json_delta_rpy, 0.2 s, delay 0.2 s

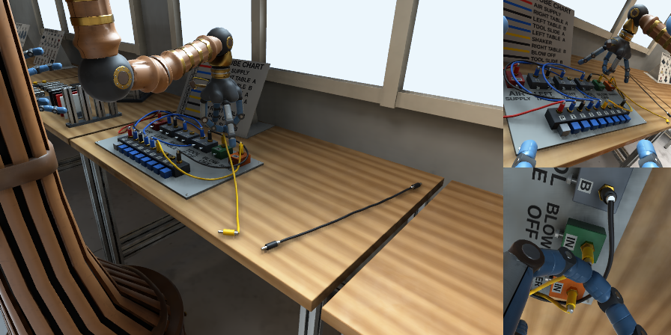R 487 -142 95, 0 0 -100, 89 -46 0, 0, tips 0 -7 163, 127 0 172, 0 8 163, -128 0 170. L 123 297 244, 84 -55 2, -19 -26 95, 195, tips 0 110 179, 110 0 179, 0 -109 179, -109 0 179. Camera -220 -1006 505, 63 64 -44, 72 -70 0

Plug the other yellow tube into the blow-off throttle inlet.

{"right": {"position": {"x": 0.1, "y": 0.3, "z": -1.8}}}
